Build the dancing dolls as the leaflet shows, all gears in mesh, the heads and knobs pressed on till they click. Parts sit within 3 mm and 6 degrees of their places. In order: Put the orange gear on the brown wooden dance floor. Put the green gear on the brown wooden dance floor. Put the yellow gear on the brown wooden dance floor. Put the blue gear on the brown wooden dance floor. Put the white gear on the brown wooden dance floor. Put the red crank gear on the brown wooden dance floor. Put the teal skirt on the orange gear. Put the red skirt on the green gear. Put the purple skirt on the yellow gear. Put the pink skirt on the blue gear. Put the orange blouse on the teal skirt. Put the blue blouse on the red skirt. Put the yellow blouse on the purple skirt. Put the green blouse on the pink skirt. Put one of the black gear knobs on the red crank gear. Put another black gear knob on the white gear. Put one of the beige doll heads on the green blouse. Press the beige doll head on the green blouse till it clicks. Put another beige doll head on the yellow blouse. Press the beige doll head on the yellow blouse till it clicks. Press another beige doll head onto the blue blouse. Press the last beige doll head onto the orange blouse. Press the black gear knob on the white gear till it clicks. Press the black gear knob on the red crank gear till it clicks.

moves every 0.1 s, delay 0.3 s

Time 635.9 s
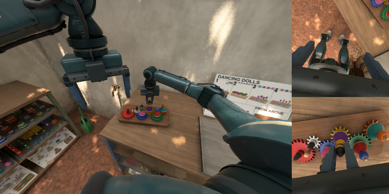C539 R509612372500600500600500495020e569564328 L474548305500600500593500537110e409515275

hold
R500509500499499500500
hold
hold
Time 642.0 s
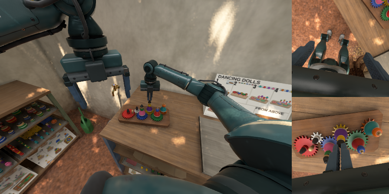C539 R509604371499600499600501496000e569561328 L474548305500600500593500537110e409515275

hold
R500501500
R500503501
R500505500
R500506499
R501505499
R501507500
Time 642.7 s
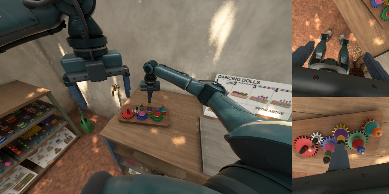C539 R509604372499600499600501496000e569561328 L474548305500600500593500537110e409515275

R501509500
R501510500
R501511500
R501512500
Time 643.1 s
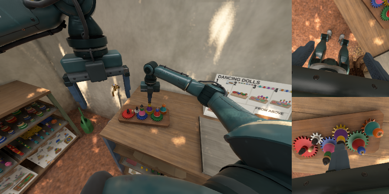C539 R509605372499600500600501496000e569562328 L474548305500600500593500537110e409515275

hold
hold
R501514500
R501515500
R502517500
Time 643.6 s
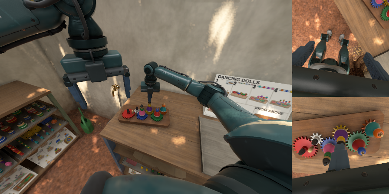C539 R509606372499600500600501496000e569562328 L474548305500600500593500537110e409515275

R502519500
R502521500
R502522500
hold
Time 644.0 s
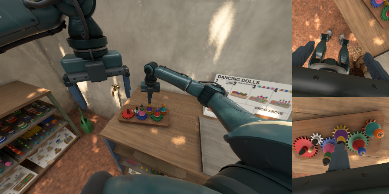C538 R509606373498600501600502496000e570563329 L474548305500600500593500537110e409515276

hold
R502520499
R502517499
R502513500
R502509500
R501504500
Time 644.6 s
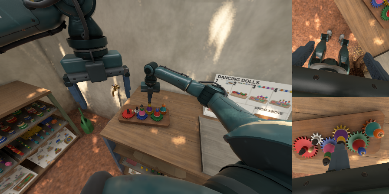C538 R509606372498600501600502496000e570563328 L474548305500600500593500537110e409515275

R501500499
R501498499
R501496500500500499531
R500496500
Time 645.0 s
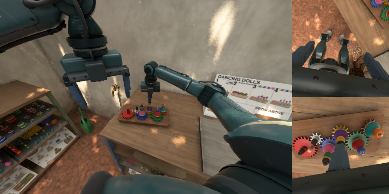C539 R509605372499600499600501496000e569562328 L474548305500600500593500537110e409515275

hold
hold
hold
hold
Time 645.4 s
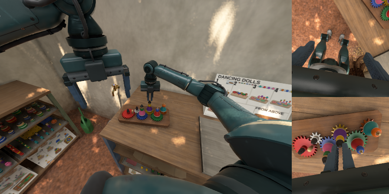C539 R510604371500600499600500496020e569562328 L474548305500600500593500537110e409515275

hold
R500503500
R500506499
R500510499
R500512500
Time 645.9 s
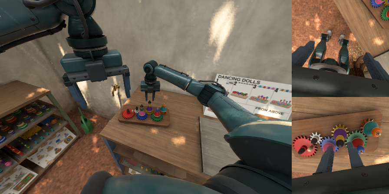C539 R510604371500600499600500496031e569562328 L474548305500600500593500537110e409515275

R500512501e502502500
R500512500
R500508501
R499506500
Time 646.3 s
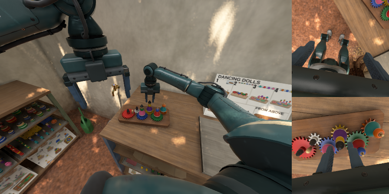C539 R510608371500600499600500496031e570563328 L474548305500600500593500537110e409515275

R499503500
hold
R500500501500500500469
hold
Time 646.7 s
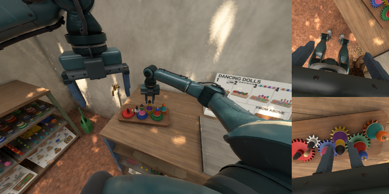C539 R509611371500600499600500496031e570563327 L474547305500600500593500537110e409514275

R500500500
hold
hold
hold
